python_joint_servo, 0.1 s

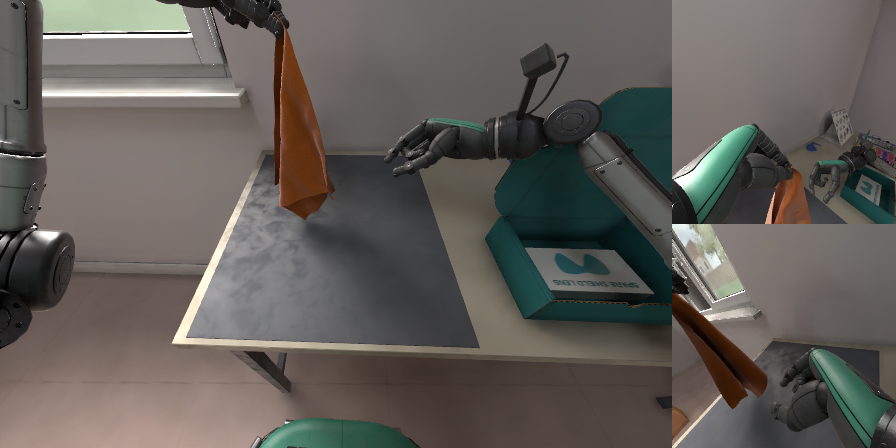R joints 57 48 -32 106 95 -57 38, 550 -75 161, -23 81 -55, 96 27 0, 13, tips 15 27 124, 15 66 125, 6 43 75, -10 40 66, -21 39 60. L joints 76 35 -17 96 93 -76 29, 559 101 350, -13 -78 -61, -87 39 -31, 0, tips 13 -43 125, 17 -51 126, 7 -45 63, -10 -43 56, -22 -41 51. Torso joints 159. Base. Head 3 34. Camera 189 6 395, 67 5 -74, 6 -100 -1
right.servo_j([0.992, 0.843, -0.561, 1.843, 1.652, -0.990, 0.668])
right.gripper.move(0.013)
right.move_thumb(0.015, 0.027, 0.124)
right.move_index(0.015, 0.066, 0.125)
right.move_middle(0.006, 0.043, 0.075)
right.move_ring(-0.010, 0.040, 0.066)
right.move_little(-0.021, 0.039, 0.060)
left.servo_j([1.320, 0.613, -0.302, 1.670, 1.623, -1.335, 0.508])
left.gripper.move(0.000)
left.move_thumb(0.013, -0.043, 0.125)
left.move_index(0.017, -0.051, 0.126)
left.move_middle(0.007, -0.045, 0.063)
left.move_ring(-0.010, -0.043, 0.056)
left.move_little(-0.022, -0.041, 0.051)
torso.move(0.159)
base.move(0.000, 0.000, 0.000)
head.move(0.058, 0.594)

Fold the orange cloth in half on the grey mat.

right.servo_j([1.021, 0.846, -0.572, 1.858, 1.626, -1.009, 0.709])
right.move_thumb(0.015, 0.028, 0.124)
right.move_middle(0.006, 0.043, 0.074)
right.move_little(-0.021, 0.039, 0.059)
left.servo_j([1.319, 0.614, -0.301, 1.672, 1.624, -1.335, 0.508])
left.move_thumb(0.019, -0.071, 0.113)
left.move_index(0.022, -0.023, 0.111)
left.move_little(-0.021, -0.041, 0.052)
head.move(0.060, 0.593)
